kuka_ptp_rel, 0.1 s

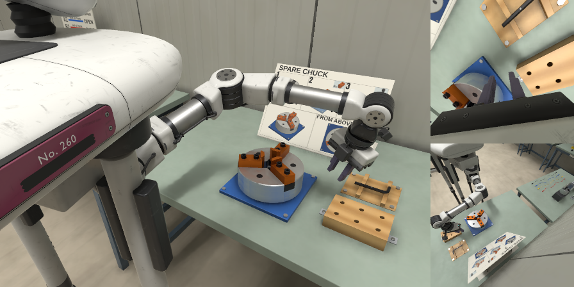R joints 20 105 97 78 82 101 -58, 584 -463 952, 17 23 -96, -59 -75 -28, 29. Torso joints 609. Base. Camera -150 -406 1463, 79 33 -52, 36 -93 -4

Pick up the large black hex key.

PTP_REL {A1 0.75, A2 -0.08, A3 0.57, A4 -0.59, A5 1.49, A6 -0.77, A7 3.77}
